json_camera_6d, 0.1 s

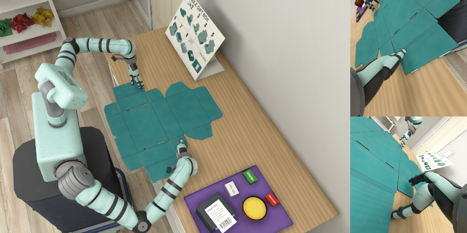R 25 173 1479, -3 31 95, -8 -95 30, 81, tips 14 -9 102, 18 89 104, 3 90 105. L -238 -223 1727, -23 27 94, -59 -80 8, 25, tips 47 -87 63, 22 -120 81, 4 -129 85. Base. Camera 2202, 1 -54 -84
{"right": {"position": [0.025, 0.173, 1.479], "rotation": [-0.997, 0.065, -0.048, -0.076, -0.950, 0.303], "gripper": 0.081, "thumb": [0.014, -0.009, 0.102], "index": [0.018, 0.089, 0.104], "middle": [0.003, 0.090, 0.105]}, "left": {"position": [-0.238, -0.223, 1.727], "rotation": [-0.774, 0.536, -0.338, -0.592, -0.802, 0.085], "gripper": 0.025, "thumb": [0.047, -0.087, 0.063], "index": [0.022, -0.120, 0.081], "middle": [0.004, -0.129, 0.085]}, "base": [0.000, 0.000, 0.000]}

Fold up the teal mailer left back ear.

{"right": {"position": [0.021, 0.170, 1.478], "rotation": [-0.997, 0.064, -0.050, -0.075, -0.952, 0.297], "gripper": 0.081, "thumb": [0.014, -0.006, 0.102], "index": [0.018, 0.089, 0.105], "middle": [0.003, 0.089, 0.105]}, "left": {"position": [-0.234, -0.225, 1.728], "rotation": [-0.777, 0.526, -0.346, -0.585, -0.806, 0.089], "gripper": 0.022, "thumb": [0.046, -0.087, 0.062], "index": [0.022, -0.120, 0.081], "middle": [0.004, -0.123, 0.092]}, "base": [0.000, 0.000, 0.000]}
